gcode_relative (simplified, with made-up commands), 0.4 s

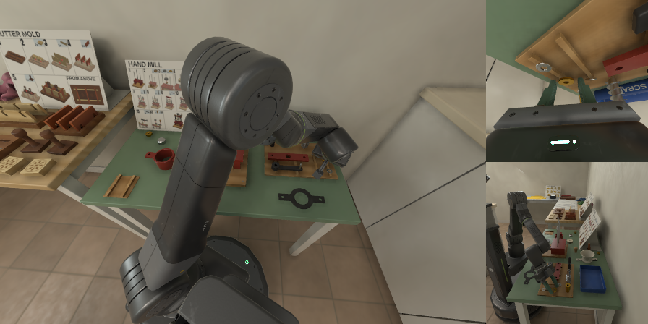R -222 -608 28, -6 -60 -80, 100 -9 0, 42. Base. Head -61 50. Camera -135 -69 525, 31 -56 -77, -88 -48 0

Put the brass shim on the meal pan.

G91 G1 X0.0 Y-0.7 Z-0.3 A0.1 B-0.1 C0.0 S0.4
